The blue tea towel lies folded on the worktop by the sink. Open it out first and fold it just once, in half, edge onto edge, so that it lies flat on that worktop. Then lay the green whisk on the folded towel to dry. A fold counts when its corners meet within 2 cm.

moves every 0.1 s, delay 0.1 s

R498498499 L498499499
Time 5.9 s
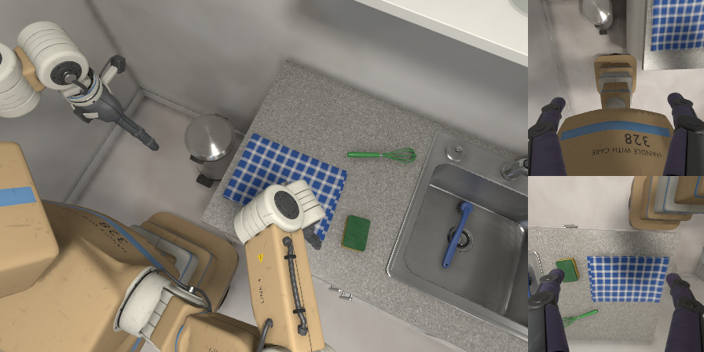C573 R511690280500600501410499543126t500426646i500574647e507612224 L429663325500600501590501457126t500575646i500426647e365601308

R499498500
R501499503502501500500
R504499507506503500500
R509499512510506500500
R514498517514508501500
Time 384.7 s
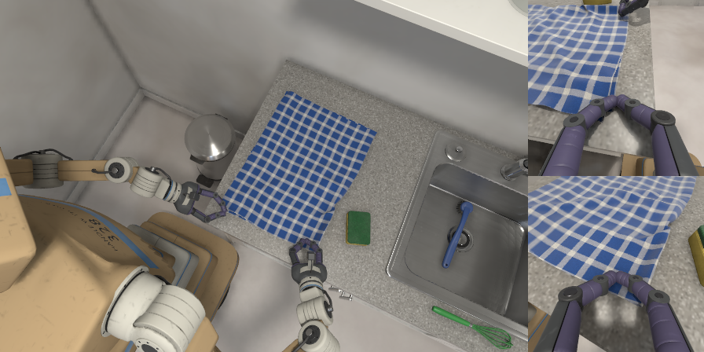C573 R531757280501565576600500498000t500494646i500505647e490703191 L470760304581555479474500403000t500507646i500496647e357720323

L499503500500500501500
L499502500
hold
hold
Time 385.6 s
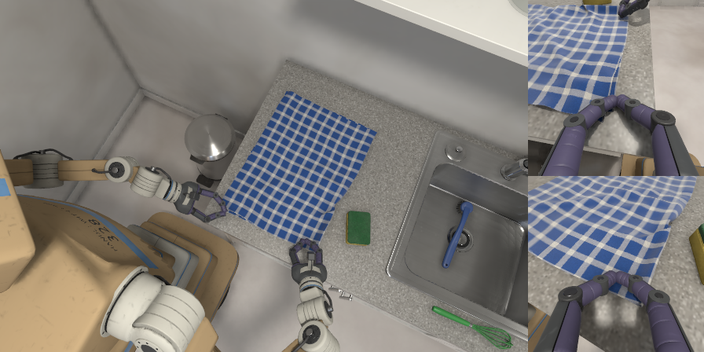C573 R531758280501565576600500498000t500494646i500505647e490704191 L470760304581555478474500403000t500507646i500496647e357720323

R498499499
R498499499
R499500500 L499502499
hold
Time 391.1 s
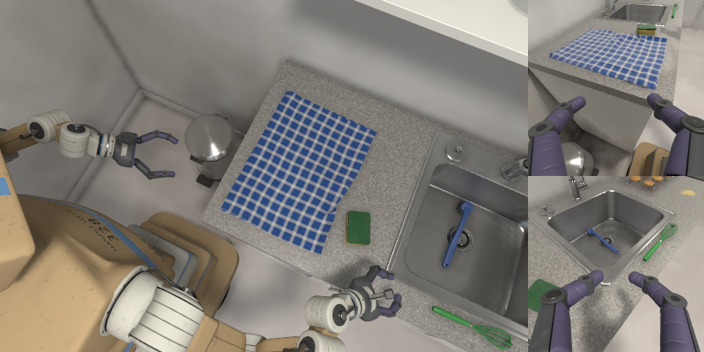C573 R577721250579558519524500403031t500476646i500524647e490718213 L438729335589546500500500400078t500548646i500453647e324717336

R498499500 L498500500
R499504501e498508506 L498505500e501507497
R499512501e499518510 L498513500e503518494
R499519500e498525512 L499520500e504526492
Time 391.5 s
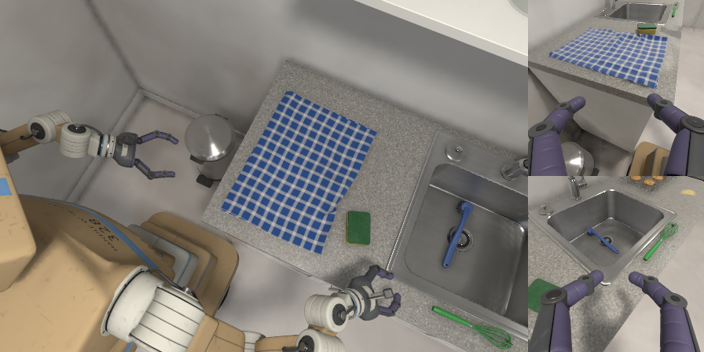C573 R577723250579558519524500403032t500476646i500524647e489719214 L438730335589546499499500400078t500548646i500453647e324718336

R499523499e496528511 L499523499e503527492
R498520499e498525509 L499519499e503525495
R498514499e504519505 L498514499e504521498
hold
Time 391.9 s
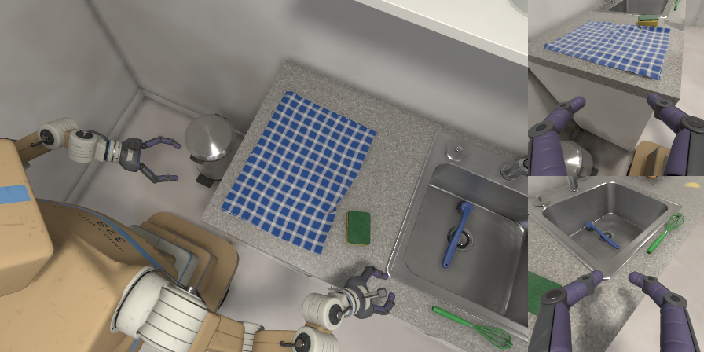C573 R577733250579558519524500403032t500476646i500524647e489731219 L438740335589546500500500400078t500548646i500453647e325730332

hold
L499498500
hold
hold
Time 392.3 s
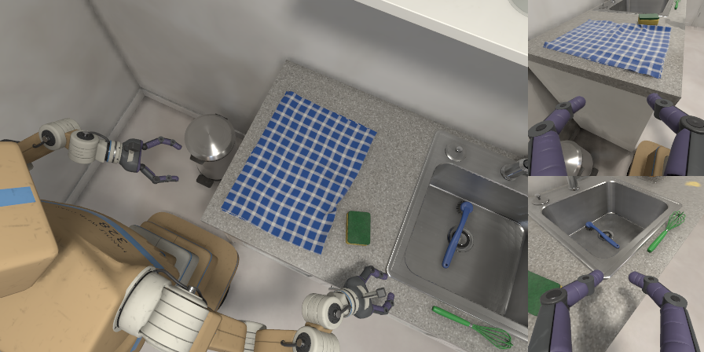C573 R577733250579558519524499403032t500476646i500524647e489731219 L438740335589546500500500400078t500548646i500453647e325731332

R506498498500504500500
R514498495500507499500
R523499493500511499500
R528501490500514500500e505489473
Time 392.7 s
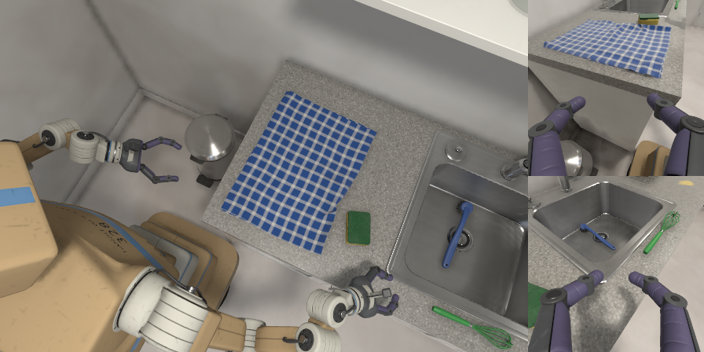C573 R582734249580558514518499402032t500476646i500524647e489732221 L438740335589546500500500400078t500548646i500453647e325731332

R530502488500516500500
R530502488500516499500 L499499499
R531504488500516498500e530472477
R533505487500516498500
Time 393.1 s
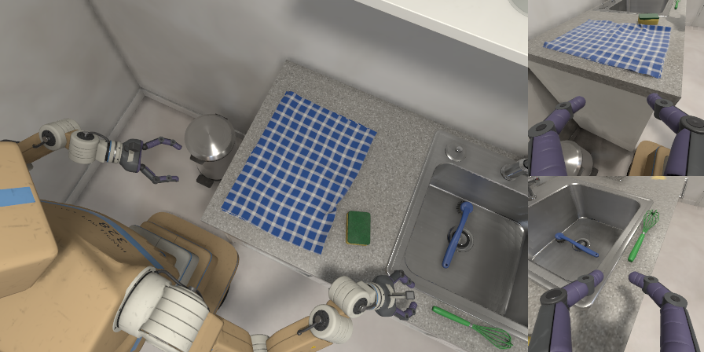C573 R595735244581559497496500400032t500476646i500524647e495725210 L438740335589546500500500400078t500548646i500453647e325731332

R533506487500516499500
R532505487500515499500e530479511
R531508487500513499500e524485518
R531511486500512499500
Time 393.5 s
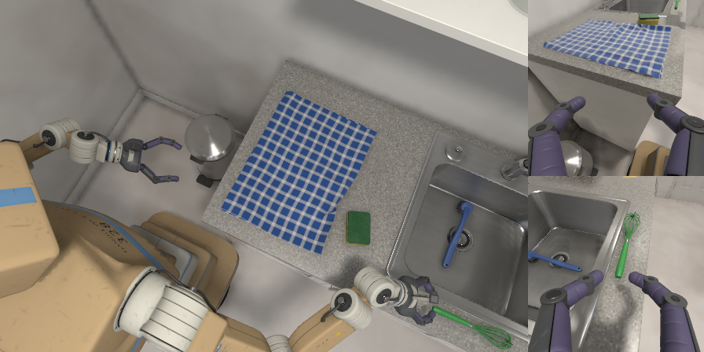C573 R609739239578558479475499403032t500476646i500524647e508716210 L438740335589546500500500400078t500548646i500453647e325731333

R531516487500510499500
R531519487500510499500
R524516488500508499500e516492532
R516512490500505499500
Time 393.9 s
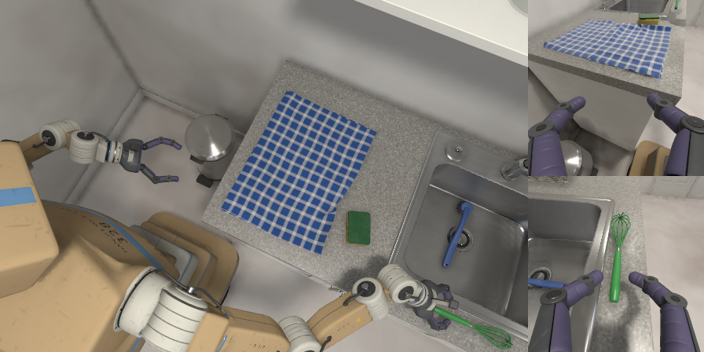C573 R623748233574558466459499409032t500476646i500524647e518710224 L438740335589546500500500400078t500548646i500453647e325731332

R507506495500502499500
hold
hold
R498498499500500500500
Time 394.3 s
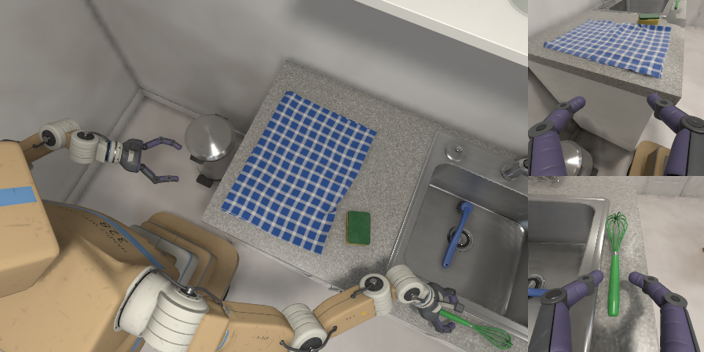C573 R625750232574558465458500409032t500476646i500524647e519709227 L438740335589546500500500400078t500548646i500453647e325731332

R498499499t500502499i500498499
R500505498t500501500i500499500
R502511497i500499500
R503514497
R503514498
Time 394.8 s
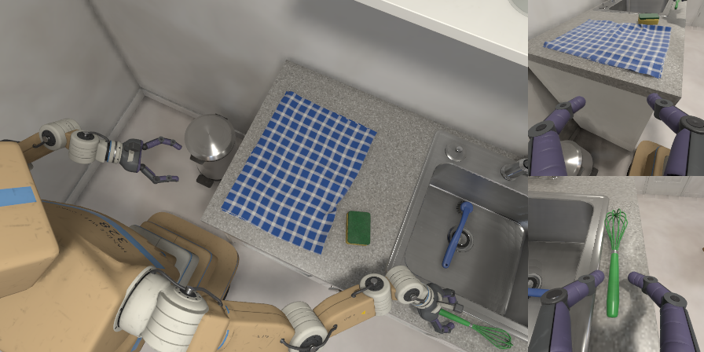C573 R626752231574558465457499410030t500477646i500523646e520709229 L438740335589546500500500400078t500548646i500453647e325731332

R501510499
R500507499
R499505499
R498503499
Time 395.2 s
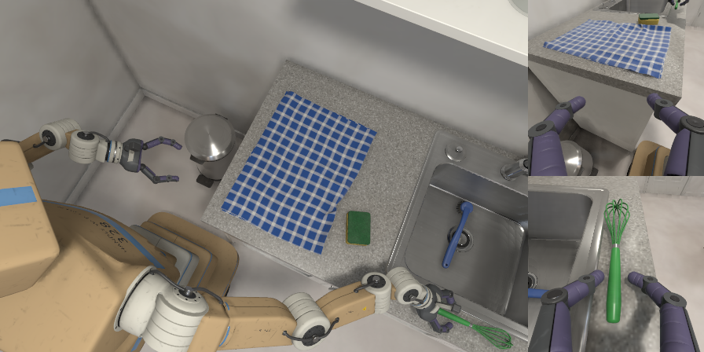C573 R628758231574558465457499410029t500477646i500523647e521708233 L438740335589546500500500400078t500548646i500453647e325731332

R497501499
hold
R498498499
hold
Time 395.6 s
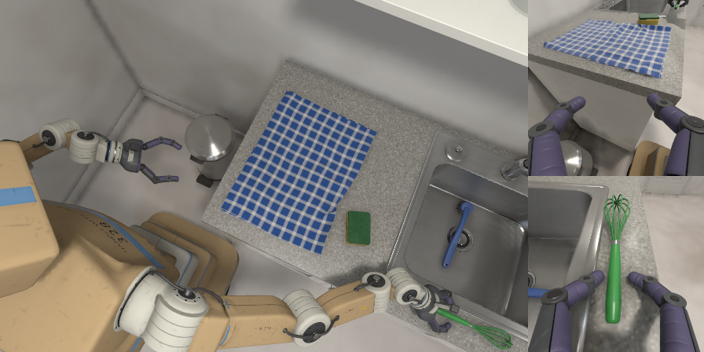C573 R628759230574558465457500410029t500477646i500523647e521707234 L438740335589546500500500400078t500548646i500453647e325731332

Rt500506500i500495500
hold
Rt500506500i500495500
Rt500506500i500495500
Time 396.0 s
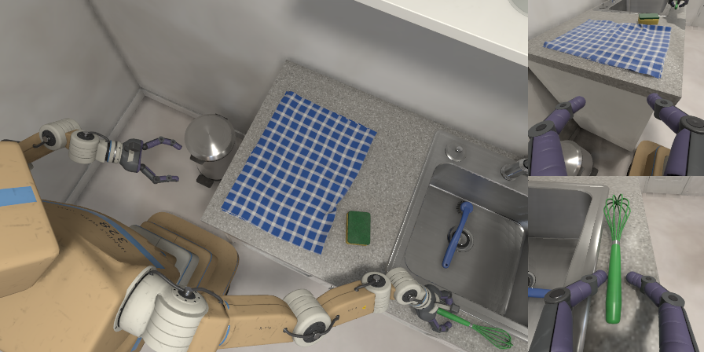C573 R628760231574558465457499409022t500482646i500520647e521707235 L438740335589546500500500400078t500548646i500453647e325731332

Rt500506500i500495500
Rt500506500i500495500
Rt500504498i500495498
Rt500510495i500484493
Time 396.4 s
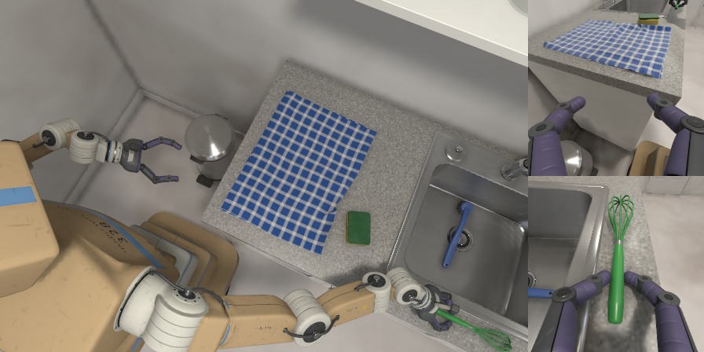C573 R628759231574558465457499409013t500487647i500516647e521707235 L438740335589546500500500400078t500548646i500453647e325731332

Rt500517491i500474487
Rt500519490i500472485
Ri500472486
Rt500518491
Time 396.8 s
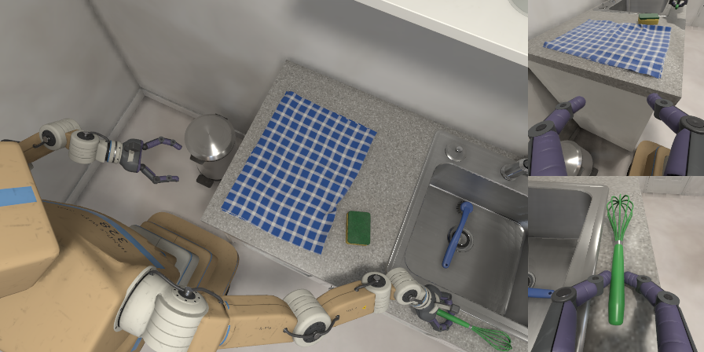C573 R628760230574558465457499410010t500489645i500515646e521707235 L438740335589546500500500400078t500548646i500453647e325731332

hold
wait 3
R497497499
hold
hold
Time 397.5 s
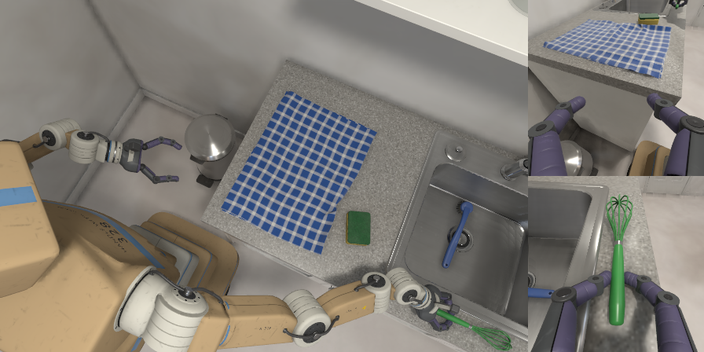C573 R628759230574558465457499410009t500489645i500515646e521707234 L438740335589546500500500400078t500548646i500453647e325731332

hold
R497495499
R497491499
R497487499
R496484500
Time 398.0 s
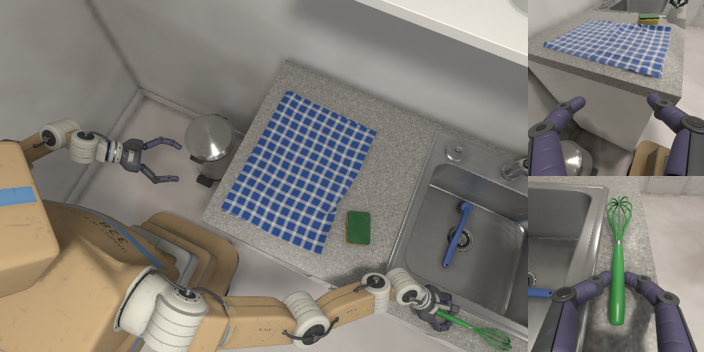C573 R627758230574558465457499409009t500489645i500515646e521708233 L438740335589546500500500400078t500548646i500453647e325731332

R494481502
R492479502
R494484501
hold
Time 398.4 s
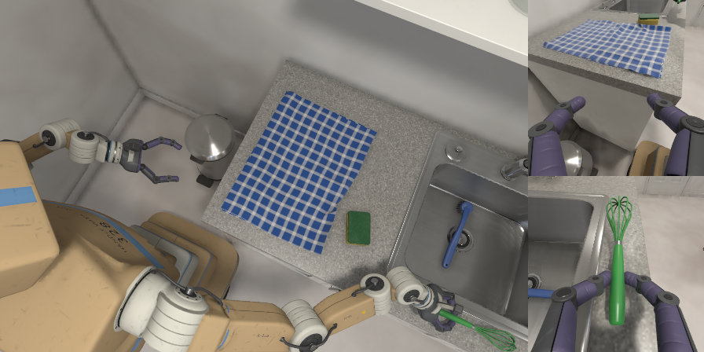C573 R626752231574558465458499409009t500489645i500515646e519709228 L438740335589546500500500400078t500548646i500453647e325731332

hold
hold
hold
R495492505500496500500
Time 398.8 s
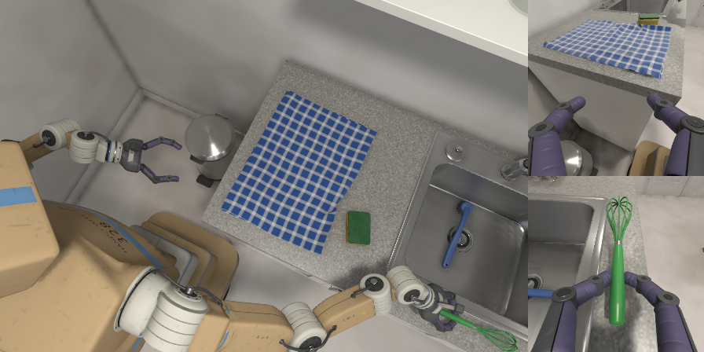C573 R626750231574558465457499409009t500489645i500515646e519709228 L438740335589546500500500400078t500548646i500453647e325731332

R490485511500492500500e494504484
R485478518500488500500
R481474523500484500500
R479476526500482500500
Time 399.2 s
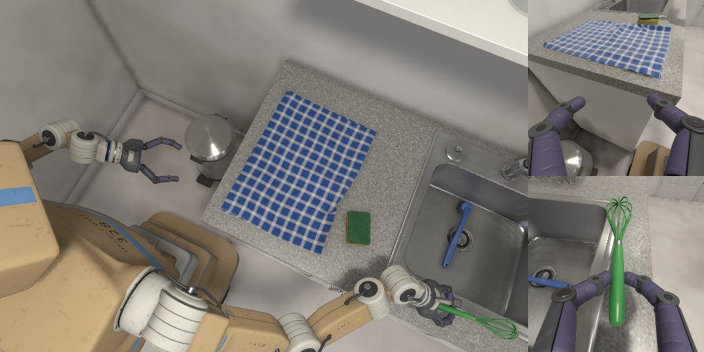C573 R622744237578558475469499405009t500489645i500514646e516711222 L438740335589546500500500400078t500548646i500453647e325731332

R478479527500482500500
R477485528501482500500
R477491529501482500500e484516501
R477495531500482500500
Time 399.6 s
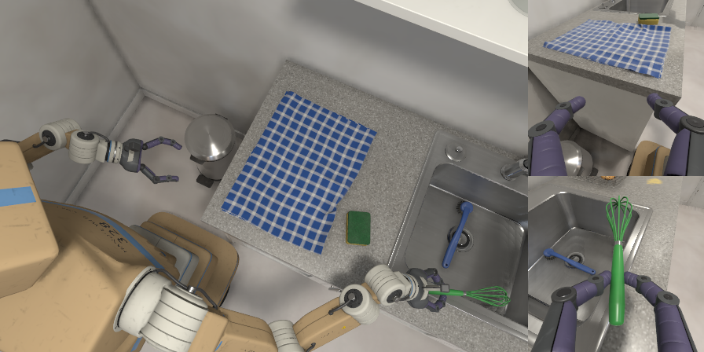C573 R612737251581558498498500400009t500489645i500514646e508719218 L438741335589546500500500400078t500548646i500453647e325731332

R476496533500481500500
R475495535500481500500
R475495535501482500500e491512514
R473496536501482500500
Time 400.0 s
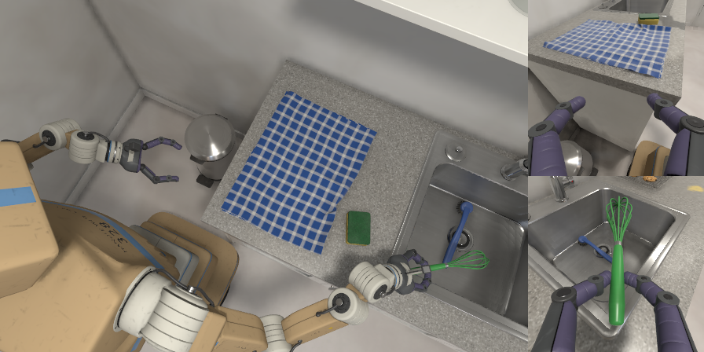C573 R604736263580558516520499402009t500489645i500514646e503724221 L438740335589546500500500400078t500548646i500453647e325731332

R472496536500481500500
R471496534500481500500e495506518
R469496532501481501500
R468497531501482501500
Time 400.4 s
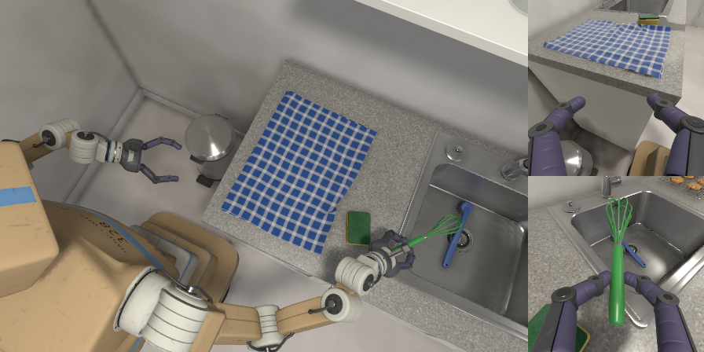C573 R591735279572558538547499412009t500489645i500514646e499728229 L438740335589546500500500400078t500548646i500453647e325731332

R468498531500484501500e499502509
R466500531500485501500
R465500531501485500500
R464500531501485500500
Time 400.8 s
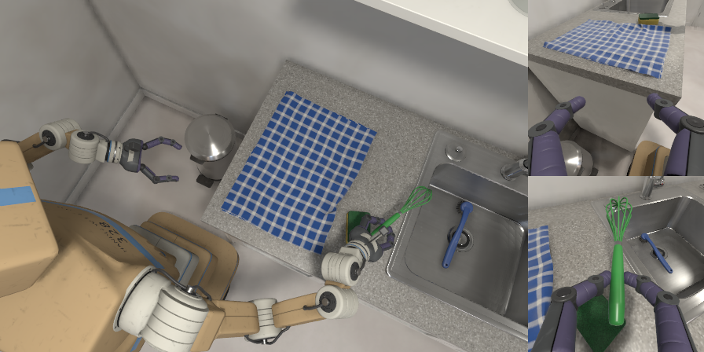C573 R577735292563558552565499424009t500489645i500514646e497730232 L438740335589546500500500400078t500548646i500453647e325731332

R463500532500485501500e502499496
R464501529500486501500e506495486
R462503529500485501500e505496486
R461503527501485501500
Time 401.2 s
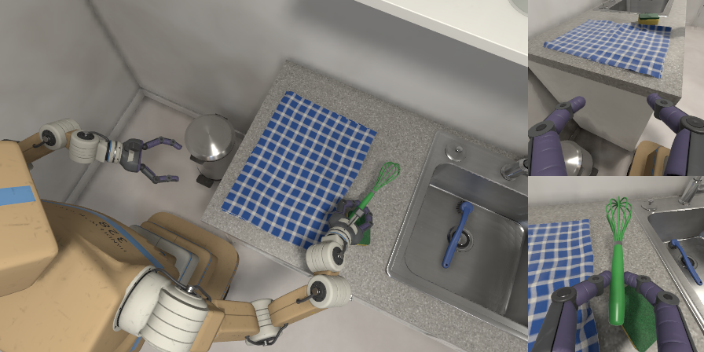C573 R563736305551558563578499438009t500489645i500514646e498729229 L438740335589546500500500400078t500548646i500453647e325731332

R461504526501485501500e502498492
R462504524501485500500
R461506521500486500500
R461508519500488500500
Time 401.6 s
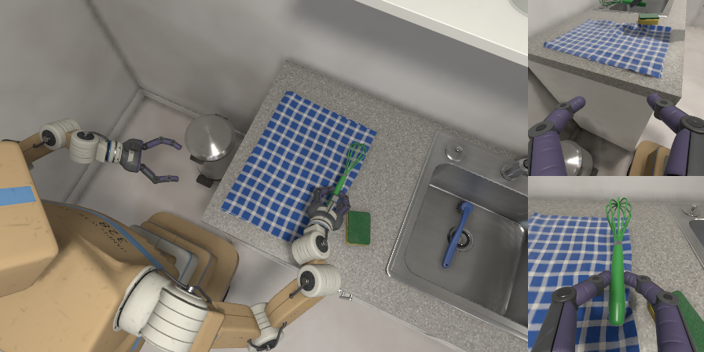C573 R549739314539558572588499453009t500489645i500514646e498729227 L438740335589546500500500400078t500548646i500453647e325731332

R462511518500490500500t500512495i500479490
R463516518501492501500t500506498i500487495
R464520518501494501500
R470519514500495500500t500508497
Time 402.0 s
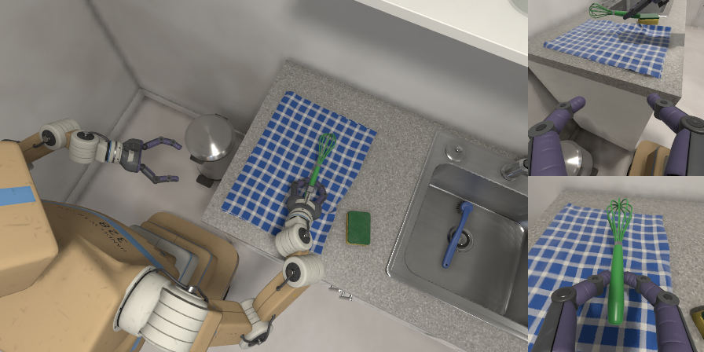C573 R532746323528558577594500466010t500487646i500514646e488734230 L438740335589546500500500400078t500548646i500453647e325731332

R478513508500496499500
R488507503
hold
R499499500
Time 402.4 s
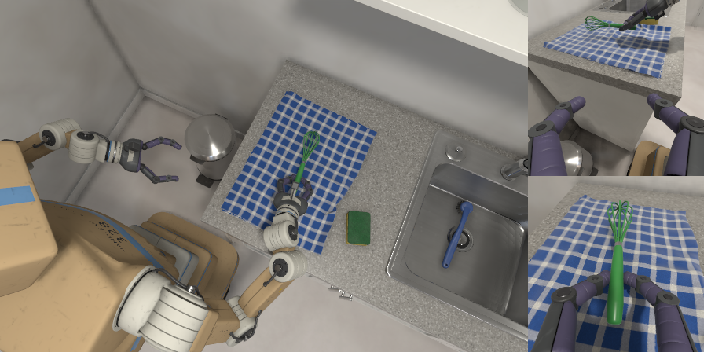C573 R526750325526558577595499469010t500487646i500514646e482736230 L438740335589546500500500400078t500548646i500453647e325731332

hold
hold
R499500499
R499503499
R499505499
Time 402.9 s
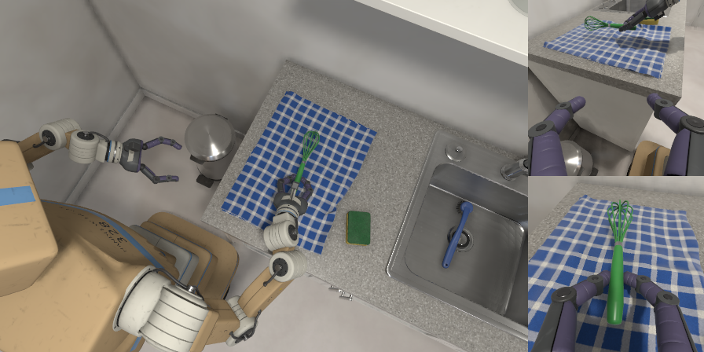C573 R526751325526558577595499469010t500487646i500514646e481737230 L438740335589546500500500400078t500548646i500453647e325731332

R499504499
R499504499
R499505499
R498505498
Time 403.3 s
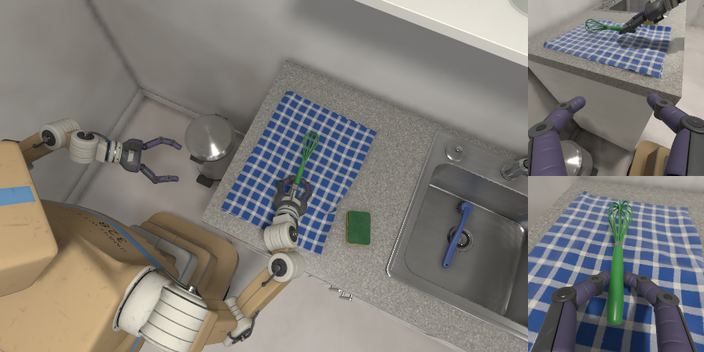C573 R526753325526558577595499469010t500487646i500514646e479737230 L438740335589546500500500400078t500548646i500453647e325731332

R498504499
R499503499
R499504500
R499503499
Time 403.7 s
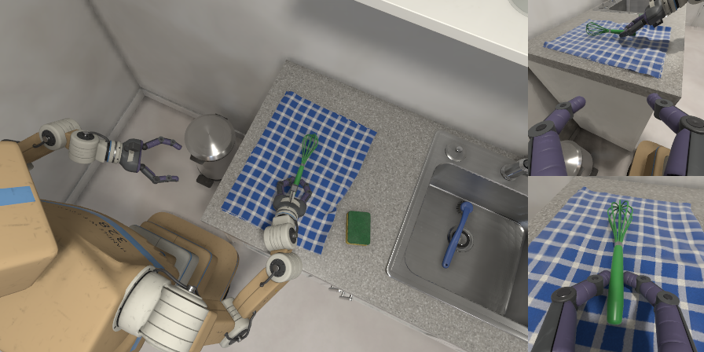C573 R526756325525558577595499469010t500487646i500514646e478738229 L438740335589546500500500400078t500548646i500453647e325731332

R498503499
R498503499
R499502499
R499501500
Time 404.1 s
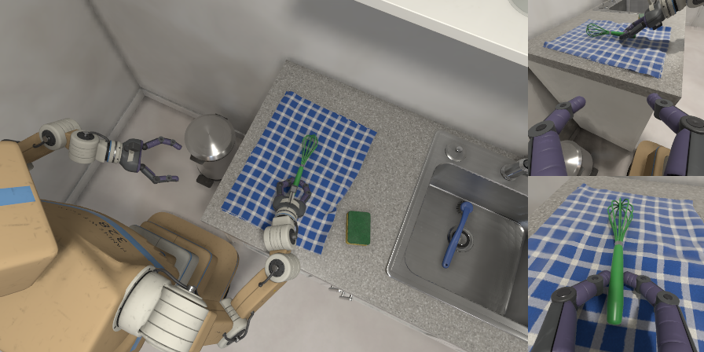C573 R526758325526558577595500469010t500487646i500514646e476738229 L438740335589546500500500400078t500548646i500453647e325731332

hold
hold
hold
hold
R500498499
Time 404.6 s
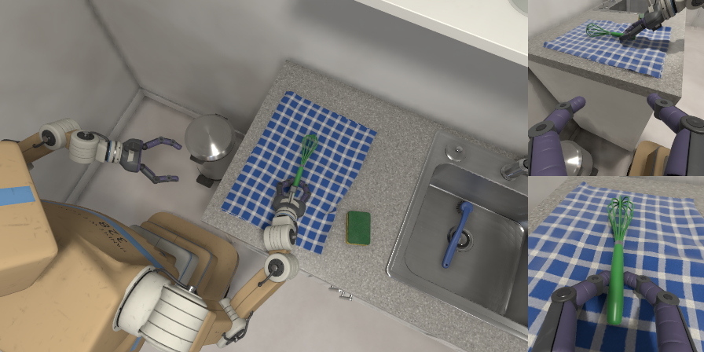C573 R526758325526558577595499469010t500487646i500514646e476738229 L438740335589546500500500400078t500548646i500453647e325731332

R501499499
hold
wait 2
Rt500505498i500493497
Rt500501500i500499500
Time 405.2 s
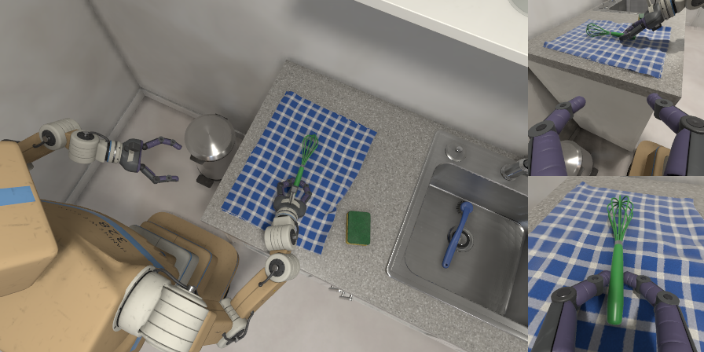C573 R526759325526558577595499469010t500487646i500514646e476738229 L438740335589546500500500400078t500548646i500453647e325731332

Rt500498500i500502500
Rt500496500i500504500
Rt500491500i500506500
Rt500492500i500506500
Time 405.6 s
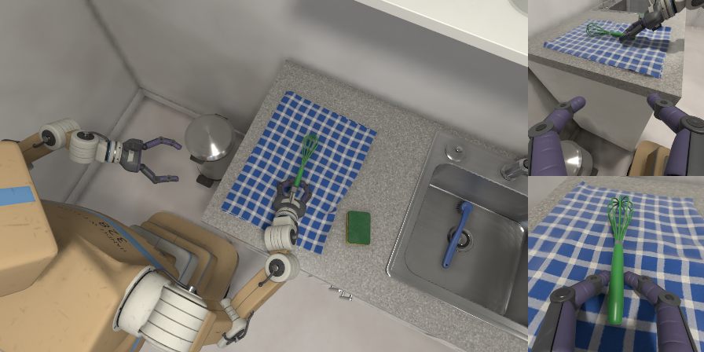C573 R526759325526558577595499469015t500485646i500517646e476738229 L438740335589546500500500400078t500548646i500453647e325731332

Rt500495499i500503500
hold
hold
Rt500501500
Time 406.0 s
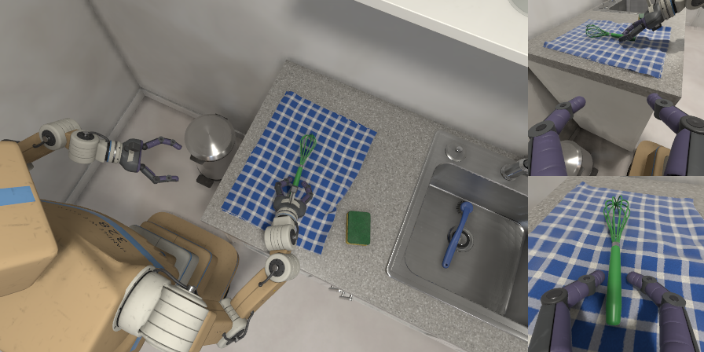C573 R526758325526558577595499469027t500478646i500521646e476738229 L438740335589546500500500400078t500548646i500453647e325731332

R499497499t500499500i500501500
R499493499
R499488498t500496500i500504500
R498483497
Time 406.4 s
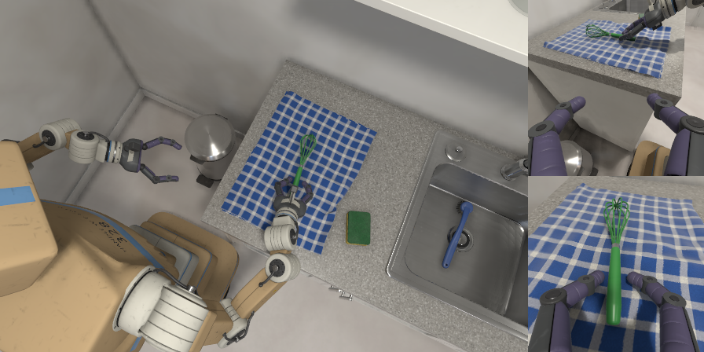C573 R526757325526558577595499469029t500477645i500522646e476738229 L438740335589546500500500400078t500548646i500453647e325731332

R499479495t500494500i500506500
R503477493501500500500
R508473489t500490500i500510500
R513468485502499500500
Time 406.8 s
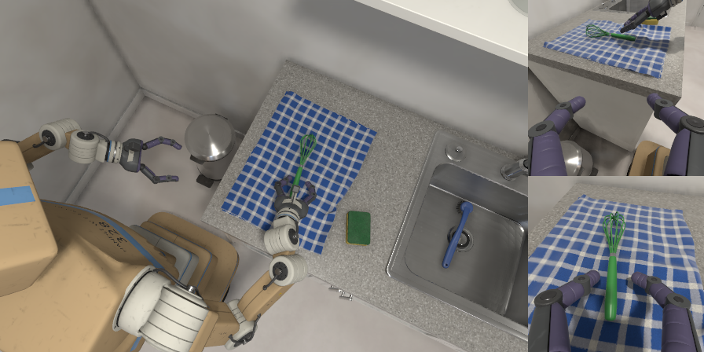C573 R527749323526557578595499469041t500471646i500528646e482736228 L438740335589546500500500400078t500548646i500453647e325731332

R517466480503500500500t500491500i500510500e537480480
R520470477503501500500t500494500i500507500e534476472
R523475475502502499500t500493500i500508500e527476470
R526478476502503499500
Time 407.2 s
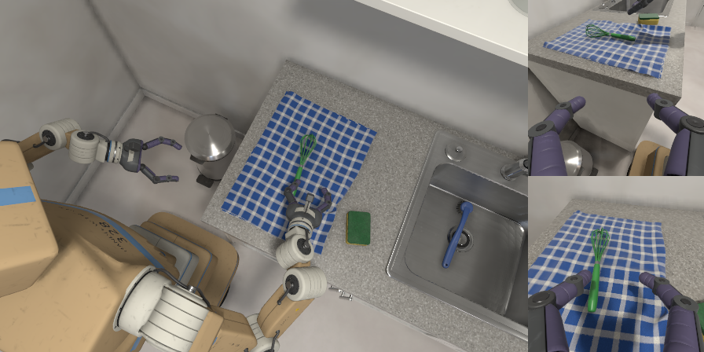C573 R535736315527554579595500468062t500460646i500538646e495729220 L438740335589546499499500400078t500548646i500453647e325731332

R527481475502503499500t500494500i500507500
R528483474502503499500
R530484472502504499500t500494500i500507500
R533486471502504499500
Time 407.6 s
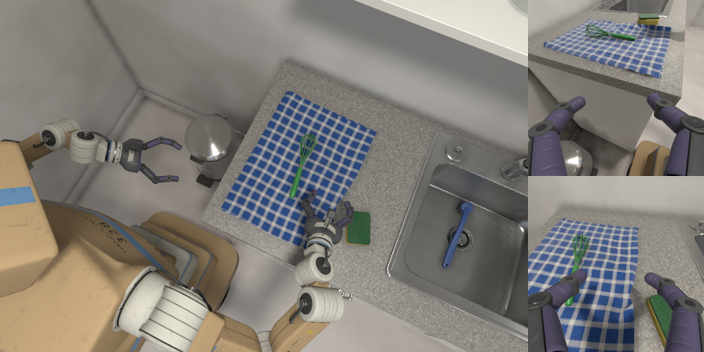C573 R549729303532552580593500463077t500453646i500546647e501721210 L438740335589546499500500400078t500548646i500453647e325731332

R535488470502504499500t500494500i500506500
R537490468502504499500
R535493469502504498500t500495500i500505500
R528496475502503498500i500503500
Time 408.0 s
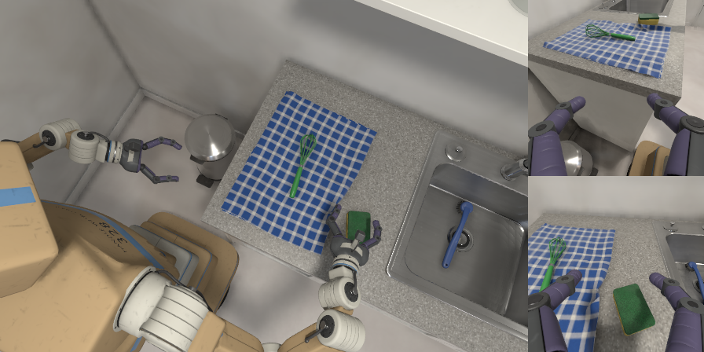C573 R562725291536549579591501459088t500448646i500552647e503718206 L438740335589546500500500400078t500548646i500453647e325731332

R518497483501502499500
R508498492
hold
R498498500500501500500
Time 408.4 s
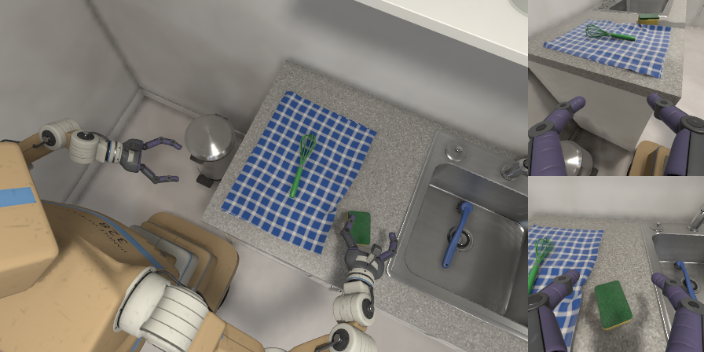C573 R569725286538548579590500457092t500445646i500554647e504716205 L438740335589546500500500400078t500548646i500453647e325731332

hold
hold
R499498499
hold
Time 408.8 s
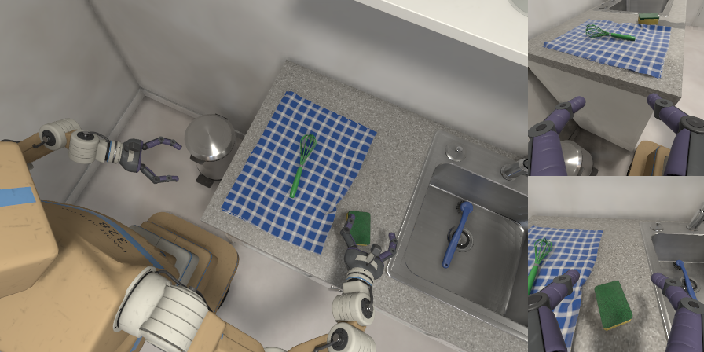C573 R569725286538548579590500456092t500445646i500554647e503716205 L438740335589546500500500400078t500548646i500453647e325731332

hold
hold
hold
hold
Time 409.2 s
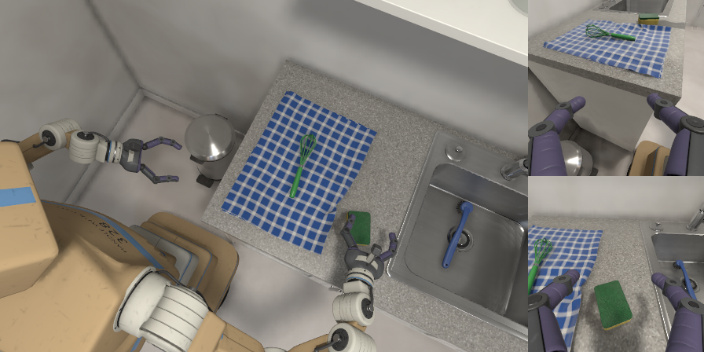C573 R569725286538548579590500456092t500445646i500554647e503716205 L438740335589546500500500400078t500548646i500453647e325731332

hold
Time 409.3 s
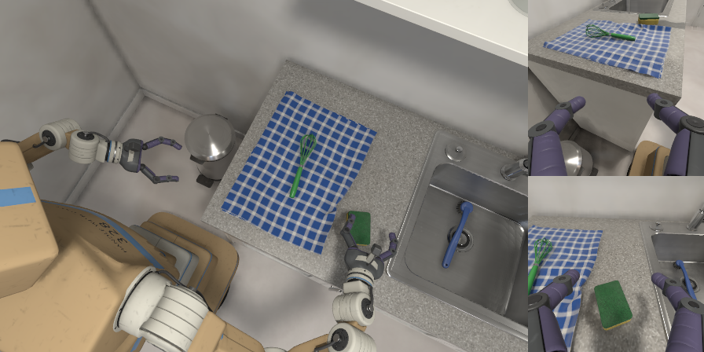C573 R569725286538548579590500456092t500445646i500554647e503716205 L438740335589546500500500400078t500548646i500453647e325731332

hold
hold
hold
hold
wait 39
done
